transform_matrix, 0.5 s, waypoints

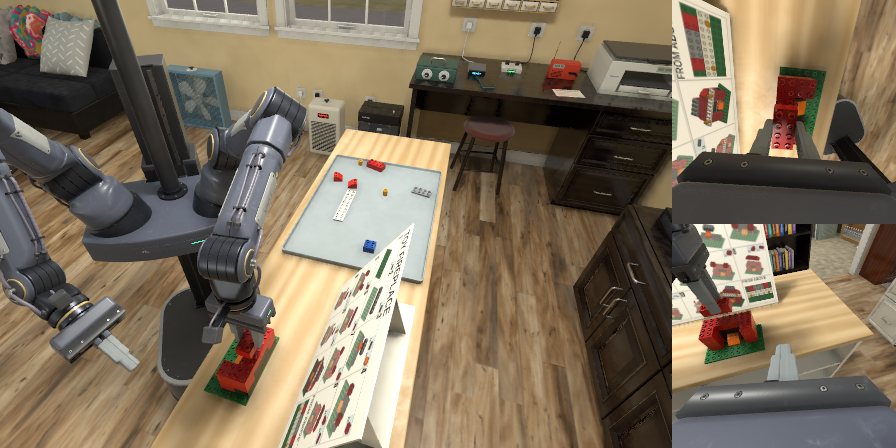R 578 -47 127, 61 59 -53, 69 -72 0, 0. L 581 165 118, -1 0 -100, -58 -82 0, 31. Base. Camera 1012 209 765, -72 22 -66, 29 96 0
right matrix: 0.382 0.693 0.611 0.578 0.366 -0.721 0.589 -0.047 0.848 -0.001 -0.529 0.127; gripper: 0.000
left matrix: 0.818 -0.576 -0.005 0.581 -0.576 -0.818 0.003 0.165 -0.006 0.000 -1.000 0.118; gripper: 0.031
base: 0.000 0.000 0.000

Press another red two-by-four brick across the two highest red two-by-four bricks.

right matrix: 0.382 0.694 0.611 0.578 0.367 -0.720 0.589 -0.046 0.848 -0.001 -0.529 0.127; gripper: 0.001
left matrix: 0.818 -0.575 0.001 0.584 -0.575 -0.818 0.000 0.162 0.000 -0.001 -1.000 0.095; gripper: 0.001
